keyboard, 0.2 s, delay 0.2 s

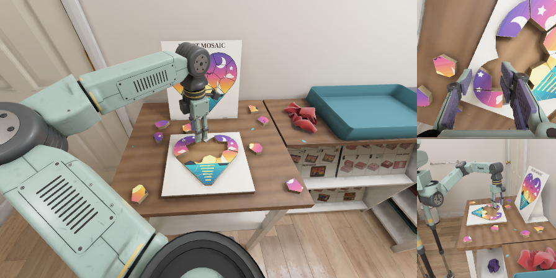R -40 402 429, 0 100 0, 49 0 -87, 50. Base. Head -5 46. Camera 1317, 0 72 70, 100 0 0

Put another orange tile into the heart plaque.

> d55 w16 e3 z11
